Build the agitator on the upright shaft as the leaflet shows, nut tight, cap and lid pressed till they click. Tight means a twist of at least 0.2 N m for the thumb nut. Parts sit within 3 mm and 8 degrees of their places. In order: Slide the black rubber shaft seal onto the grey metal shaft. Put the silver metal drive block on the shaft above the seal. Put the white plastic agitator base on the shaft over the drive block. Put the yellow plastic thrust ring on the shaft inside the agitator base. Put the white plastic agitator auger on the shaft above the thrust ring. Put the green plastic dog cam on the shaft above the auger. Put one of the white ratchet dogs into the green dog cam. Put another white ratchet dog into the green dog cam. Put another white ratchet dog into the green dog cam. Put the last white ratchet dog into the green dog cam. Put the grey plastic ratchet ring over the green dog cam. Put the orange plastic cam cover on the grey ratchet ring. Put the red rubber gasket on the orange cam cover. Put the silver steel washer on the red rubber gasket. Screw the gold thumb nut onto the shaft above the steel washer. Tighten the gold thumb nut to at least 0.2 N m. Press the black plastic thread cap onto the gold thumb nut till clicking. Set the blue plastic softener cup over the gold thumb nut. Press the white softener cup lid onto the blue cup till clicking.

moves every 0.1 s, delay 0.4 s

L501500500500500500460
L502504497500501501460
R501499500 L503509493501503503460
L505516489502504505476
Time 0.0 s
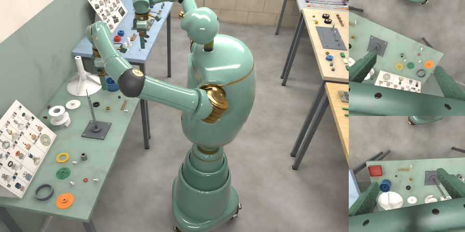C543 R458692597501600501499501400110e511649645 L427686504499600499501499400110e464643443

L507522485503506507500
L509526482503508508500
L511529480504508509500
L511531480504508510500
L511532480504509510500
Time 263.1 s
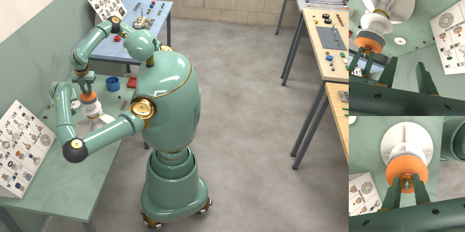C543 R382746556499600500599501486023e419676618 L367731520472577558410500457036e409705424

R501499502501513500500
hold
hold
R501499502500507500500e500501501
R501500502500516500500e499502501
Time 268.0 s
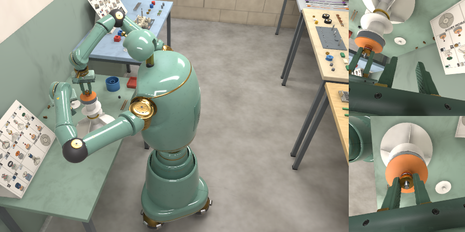C543 R382746557501600499401501487023e425665609 L367731520472577558410500457036e409705424

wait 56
R501499500500501500514
R501499500500501500512
hold
hold
R501499500500498500500
R501499500500496500500
R501498500500494500500
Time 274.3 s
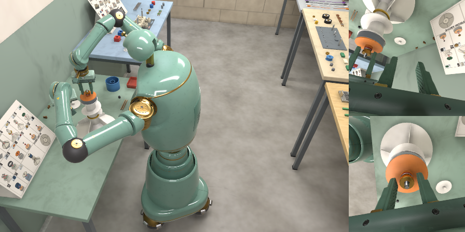C543 R382745557501600499401501488035e425665609 L367731520472577558410500457036e409705424

R501496500500493500500
R501494500500491500500
R501491500500488500500
R500489501500485500500
R500488500500483500500
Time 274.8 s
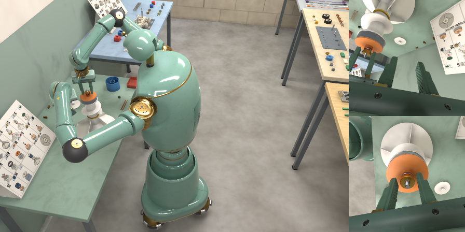C543 R382745557501600499402501482035e425665610 L367731520472577558410500457036e409705424

R500488500500481500500
R501488500500481500500e496506507
R501490503500482500500e495509511
R503493507500482500500e497509513
R504495514500482500500
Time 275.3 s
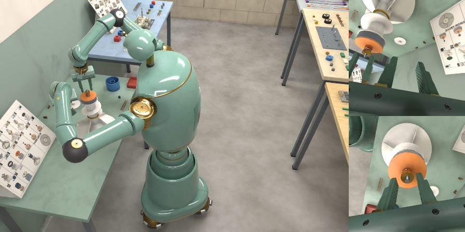C543 R382740557501600500410500456035e424666613 L367731520472577558410500457036e409705424

R504497520500482500500
R506499523500481500500
R507500524501481500500
R506502523501482500500
R506505522500482500500
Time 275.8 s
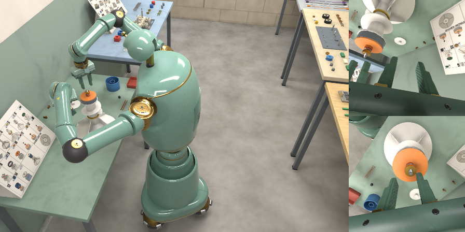C543 R383735561501600500432500427035e424670622 L367731520472577558410500457036e409705424

R507511522500482499500
R507515522501482499500
R507517521501482500500
R508517521500482500500
R508517522500482500500
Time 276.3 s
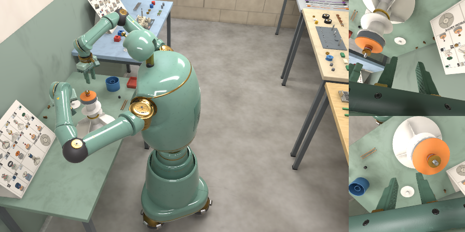C543 R386737574500600500462500407035e427677636 L367731520472577558410500457036e409705424

R507518522500481500500
R507519521500481500500
R508519521501482500500
R508519521501482500500
R508518521500482500500
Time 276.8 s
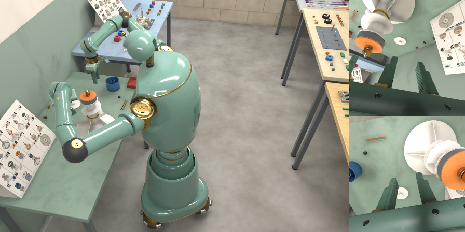C543 R389746585500600500493500400035e429685646 L367731520472577558410500457036e409705424

R507518521500482500500
R507518521500482500500
R507518520500482500500
R508518520501482500500
R508518521501482500500
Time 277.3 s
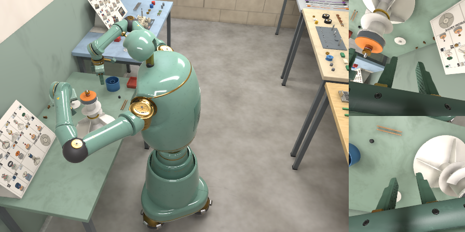C543 R393757597500600501529501404035e434696657 L367731520472577558410500457036e409705424

R508517521500482500500
R507518520500481500500
R506520520501481500500
R506521520501482500500
R506523519500482500500
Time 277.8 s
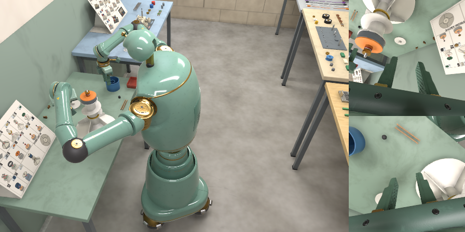C543 R397767608500600501560501420035e442707665 L367731520472577558410500457036e409705424

R506524517500482500500
R506524516500482500500
R505524516500481500500
R506524516500481501500
R506524515500482501500
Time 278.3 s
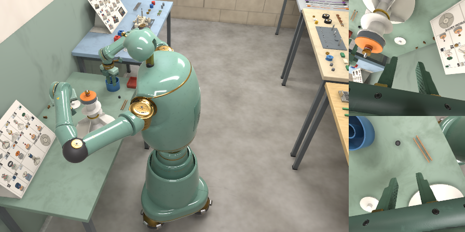C543 R401779619500600501585501447035e451716671 L367731520472577558410500457036e409705424

R506523515500483500500
R504523512501485500500
R503522508501488501500
R502521504500491501500
R501518501500494500500
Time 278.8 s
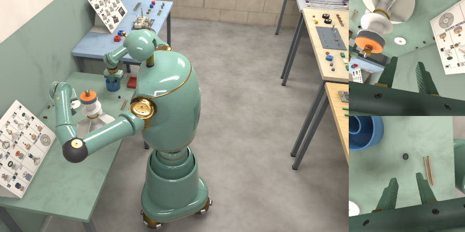C543 R404794629500600500599500483035e460724674 L367731520472577558410500457036e409705424

R500515500500497500500
R501512500500498500500
R501509500500498501500
R501507500500498500500
R500504500500499500500
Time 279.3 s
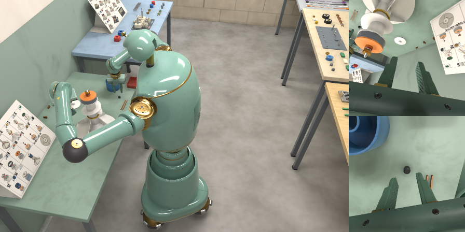C543 R405806632500600501600500502035e460728673 L367731520472577558410500457036e409705424

hold
hold
hold
R501501500500500500491
R501503501
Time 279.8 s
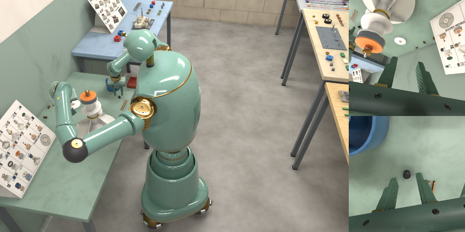C543 R405810632499600501600501504035e460730673 L367731520472577558410500457036e409705424

R501504501
R501505501
R501506501
R500506501
R500505501
R500504500
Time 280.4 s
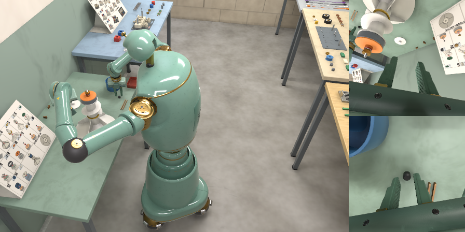C543 R406811633499600500600501504026e460730673 L367731520472577558410500457036e409705424

R500503500
R501502500
R501501500
hold
hold
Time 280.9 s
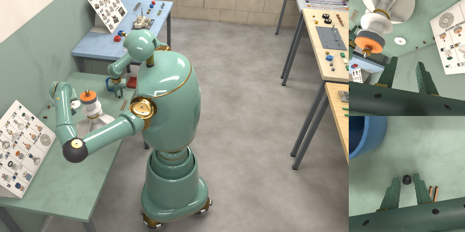C543 R405815633499600500600501505026e459732672 L367731520472577558410500457036e409705424

R500500500500500500474
hold
hold
hold
hold
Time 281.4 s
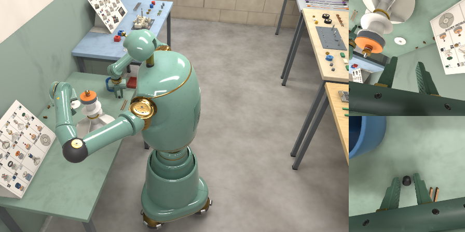C543 R406815633499600501600501504024e459732672 L367731520472577558410500457036e409705424

hold
R500491500
R500482500
R501473499
R499466496
R497463487
R494463477e486485497
R491463473
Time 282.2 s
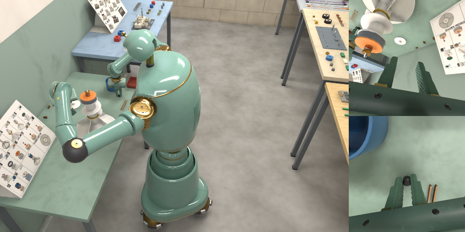C543 R406810633499600501600501504015e461729673 L367731520472577558410500457036e409705424

R490462472
R491463472
R491463473
R490463473
R489463472
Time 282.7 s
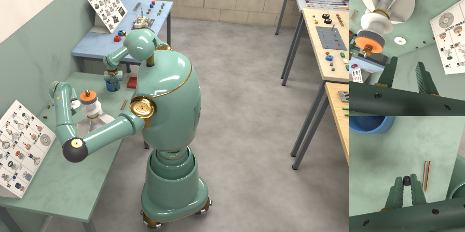C543 R402790623499600501600501504015e453721671 L367731520472577558410500457036e409705424

R489463472
R490464472
R490466470
R490469467
R491470465
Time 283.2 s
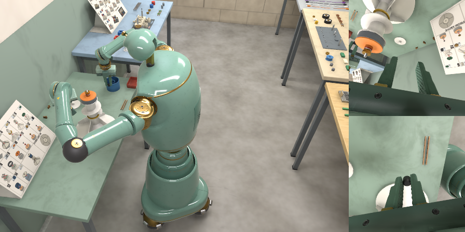C543 R397769608499600501600501504015e440711664 L367731520472577558410500457036e409705424

R492470463
R492470463
R491470464
R491471465
R490474466
